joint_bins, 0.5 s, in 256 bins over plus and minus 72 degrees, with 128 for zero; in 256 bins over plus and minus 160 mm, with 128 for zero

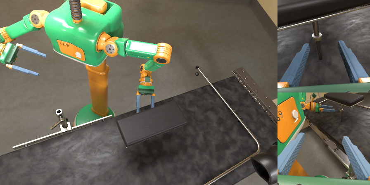R joints 31 52 -10 114 -46 89 -36, 259 -75 374, -26 91 -32, 95 18 -26, 80. L joints 24 106 -133 125 -79 -90 -15, 190 418 207, 87 35 -35, 39 -92 3, 60. Torso joints 879. Camera 661 443 1058, -55 -9 -83, -36 92 13

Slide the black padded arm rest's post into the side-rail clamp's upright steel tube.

128 128 128 128 128 128 128 255 124 124 136 126 139 123 127 191 128
